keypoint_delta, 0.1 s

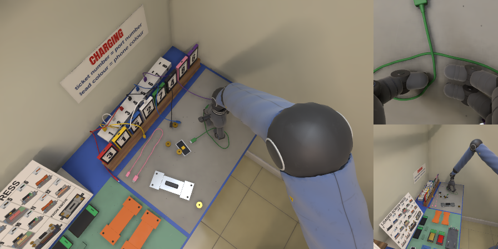R 133 1052 384, -1 100 -7, -33 6 94, 22, tips 0 -22 159, 15 21 160, -15 23 161. Base. Camera 1880, 1 94 35, 100 -1 0

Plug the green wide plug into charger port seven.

R500498500498501505501500497t500500500i500500500m500498499 B500500500
